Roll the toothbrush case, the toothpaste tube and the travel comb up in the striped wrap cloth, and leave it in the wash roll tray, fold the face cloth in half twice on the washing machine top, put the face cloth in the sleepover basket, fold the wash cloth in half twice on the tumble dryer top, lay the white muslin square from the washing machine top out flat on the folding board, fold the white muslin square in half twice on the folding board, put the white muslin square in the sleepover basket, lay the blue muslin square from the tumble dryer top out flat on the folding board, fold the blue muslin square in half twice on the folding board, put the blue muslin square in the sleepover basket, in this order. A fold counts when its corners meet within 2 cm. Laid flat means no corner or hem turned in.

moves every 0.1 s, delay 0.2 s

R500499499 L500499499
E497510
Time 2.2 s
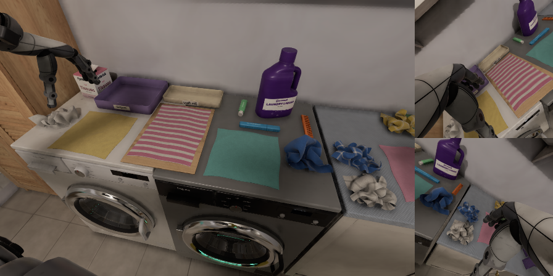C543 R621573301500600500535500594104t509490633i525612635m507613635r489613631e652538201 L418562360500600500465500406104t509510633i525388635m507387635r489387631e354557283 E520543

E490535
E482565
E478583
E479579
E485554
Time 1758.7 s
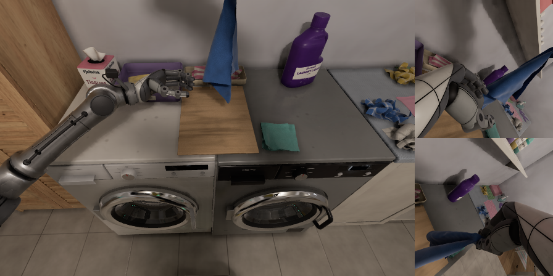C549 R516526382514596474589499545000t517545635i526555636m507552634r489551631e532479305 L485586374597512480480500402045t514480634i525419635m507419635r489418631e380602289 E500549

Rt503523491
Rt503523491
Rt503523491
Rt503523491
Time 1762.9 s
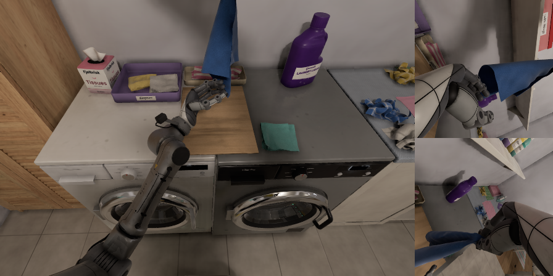C549 R515519382514595473589500545000t517545635i526555636m507552634r489551631e529481305 L510588374592463513514500401030t515472634i525426635m507426635r489426631e438641266 E500549

Rt503523491
Rt503523491
Rt503523491
Rt503523491
Rt503523491
Rt503523491 L502496500
Rt503523491 L502493502
Rt503523491 L503492503
Rt503523491 L503492503
Rt503523491 L503491503
Rt503523491 L503491503
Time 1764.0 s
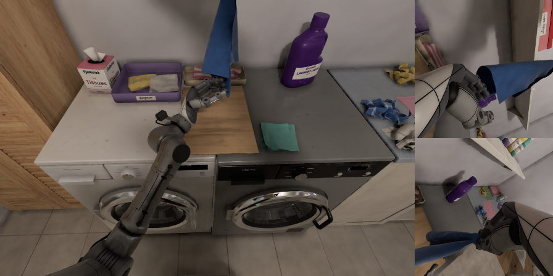C549 R515519382514595473589500545000t517545635i526555636m507552634r489551631e529481305 L511586375592463513514500401030t515472634i525426635m507426635r489426631e439640267 E500549

Rt503523491 L502491501i500501500
Rt503523491 L501491499
Rt503523491 L501490498
Rt503523491 L501490498
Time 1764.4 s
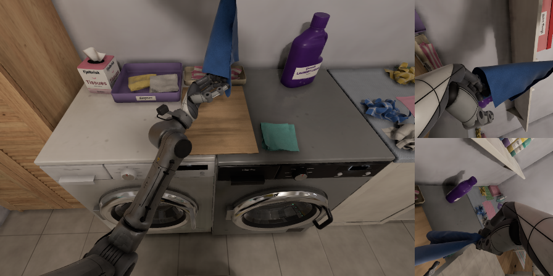C549 R515519382514595473589500545000t517545635i526555636m507552634r489551631e529481305 L511582376592463513514500401030t515472634i525426635m507426635r489426631e441640269 E500549

Rt503523491 L501490498t500497500i500501500m500501500r500503500
Rt503523491 L500490497t500500501r500501500
Rt503523491 L500490497t500501500i500499500
Rt503523491 L501490497t500501500i500499500
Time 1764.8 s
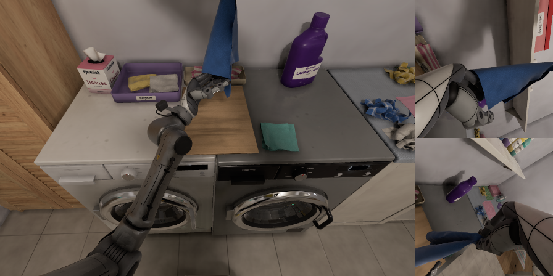C549 R515519382514595473589500545000t517545635i526555636m507552634r489551631e529481305 L512579376592463513514500401029t515472634i525427635m507426635r489426631e444639270 E500549

Rt503523491 L501492498
Rt503523491 Li500501500
Rt503523491
Rt503523491
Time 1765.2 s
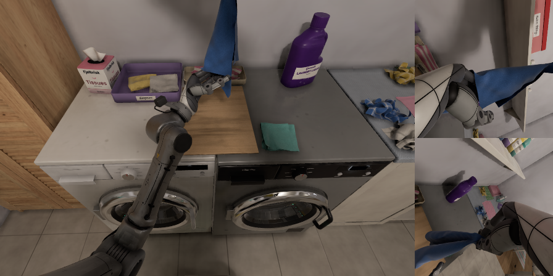C549 R515519382514595473589500545000t517545635i526555636m507552634r489551631e529481305 L512575375592463513514500401029t515472634i525427635m507427635r489427631e446639270 E500549

Rt503523491
Rt503523491
Rt503523491
Rt503523491
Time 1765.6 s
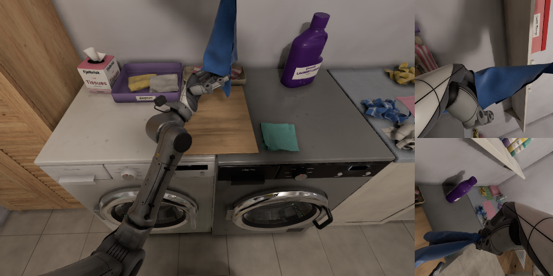C549 R515519382514595473589500545000t517545635i526555636m507552634r489551631e529481305 L511575375592463513514500401028t515472634i525428635m507427635r489427631e446639271 E500549

Rt503523491
Rt503523491
Rt503523491
Rt503523491 Lt500498500i500501500m500501500r500501500
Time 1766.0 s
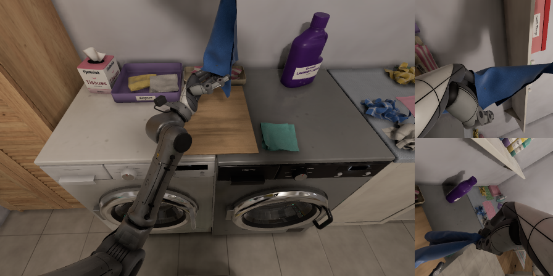C549 R515519382514595473589500545000t517545635i526555636m507552634r489551631e529481305 L511575375592463513514500401028t515472634i525428635m507427635r489427631e446639271 E500549

Rt503523491 L501499500t501495500i500505500m500505500r500505500
Rt503523491 L501499501t501495500
Rt503523491 L500499501t501495500i500505500m500505500r500505500
Rt503523491 Lt501496500i500505500m500505500r500505500
Rt503523491 Lt501496500i500505500m500505500r500505500
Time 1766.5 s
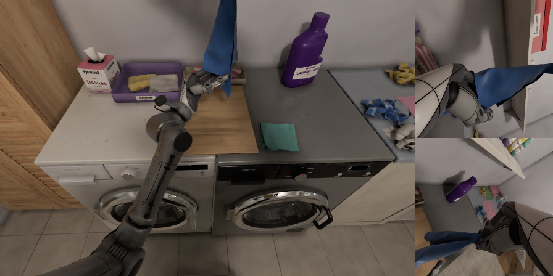C549 R515519382514595473589500545000t517545635i526555636m507552634r489551631e529481305 L512575376592463513514500401019t516467634i525432635m507431635r489431631e446639271 E500549

Rt503523491 Lt501496500i500505500m500505500r500505500
Rt503523491 Lt501496500i500505500m500505500r500505500
Rt503523491 Lt501496500i500505500m500505500r500505500
Rt503523491 L501499499t501496500i500506500m500505500r500505500
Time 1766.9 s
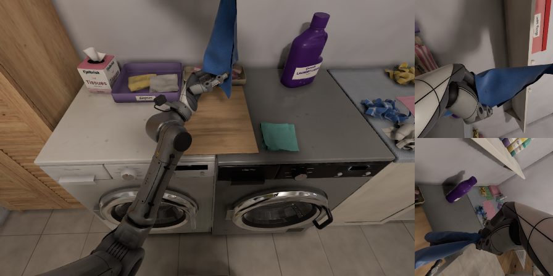C549 R515519382514595473589500545000t517545635i526555636m507552634r489551631e529481305 L511575376592463513514500401008t516462634i525438636m507438635r489437631e445639271 E500549

Rt503523491 Lt501496500i500506500m500505500r500505500
Rt503523491 Lt501496500i500506499m500505500r500505500
R504500497501497501500t503523491 L497497499500500504500t501496500i500505499m500505500r500505500
R508502496502492502500t503523491 L491495499499501510500t501494500m500505500r500504500e476495513
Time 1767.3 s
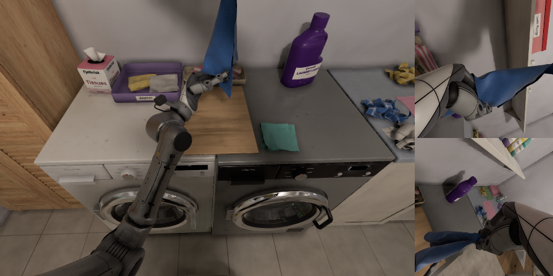C549 R515519382514595473589500545000t517545635i526555636m507552634r489551631e529481305 L511575376592463513514500401000t517458635i525444636m507444636r489444631e445639271 E500549

R512503494503488503500t503523491 L487494498498502514500t501493499e460491521
R512503493504486503500t503523491 L486494498498502516500t501492497i498505498m500503498e452486524
R512503494504486503500t503523491 L486494499498502516500t502483494i497510496m499506497e453482525
R512503495504487503500t503523491 L486494500498502516500t503476491i496514495m499508496e457480523
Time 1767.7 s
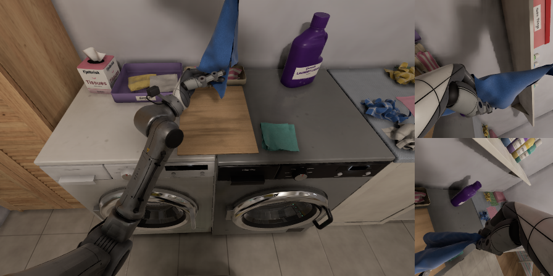C549 R518520381515596478583500556000t517545635i526555636m507552634r489551631e536474301 L507574376597477512513500401000t517458636i526445636m507447637r489448631e437637275 E500549

R512504495503487504500t503523491 L486494500499503516500t503474490i496513494e461478523
R512505495503487504500t503523491 L487492499499503516500t503474490e462475523
R512506495504488505500t503523491 L488491499499503515500t503476491e463472523
R511507495504488506500t503523491e539497496 L488490499499504515500t503476491e464469524
